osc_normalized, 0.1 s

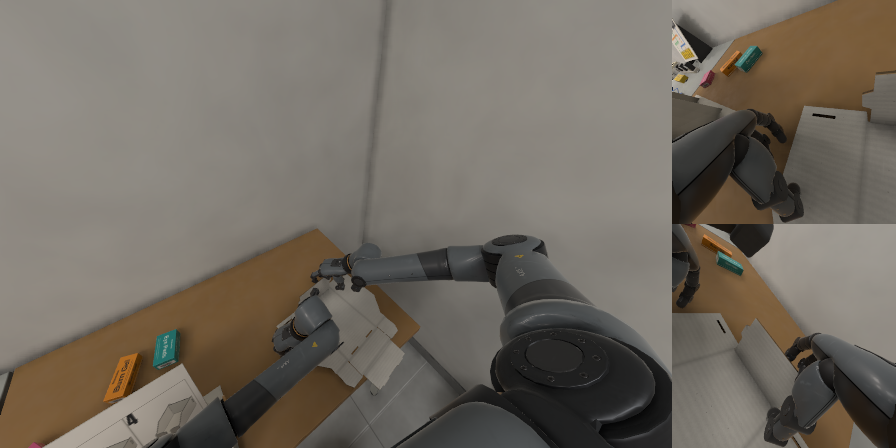R 583 -204 75, 11 9 -99, 69 71 15, 39, tips 17 8 116, 27 84 117, 6 44 74, -13 40 67. L 448 -39 26, -6 -17 -98, -33 -93 18, 38, tips 17 -9 115, 27 -84 117, 6 -44 75, -13 -40 67. Base. Camera 124 -35 760, 70 -31 -64, -41 -91 0

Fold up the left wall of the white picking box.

[-0.001, -0.006, 0.000, 0.000, 0.000, 0.000, 0.18, 0.000, 0.000, 0.000, 0.000, 0.000, 0.000, 0.000, 0.000, 0.000, 0.000, 0.000, 0.000, 0.000, 0.000, 0.000, 0.000, 0.000, 0.000, 0.21, 0.000, 0.000, 0.000, 0.000, 0.000, 0.000, 0.000, 0.000, 0.000, 0.000, 0.000, 0.000, 0.000, 0.000, 0.000]
